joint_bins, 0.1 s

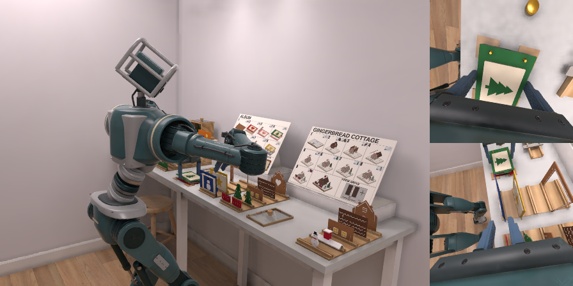R joints 72 70 -72 134 -80 60 -30, 339 -134 152, 7 60 -80, 100 -4 6, 28. L joints 103 45 -123 114 -92 65 154, 401 197 29, 0 0 -100, 100 -5 0, 99. Torso joints 352. Base. Camera -619 -1310 574, 61 77 -20, 79 -61 3

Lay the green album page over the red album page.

128 128 128 128 128 128 128 65 127 128 128 128 127 127 128 218 128 128 128 128
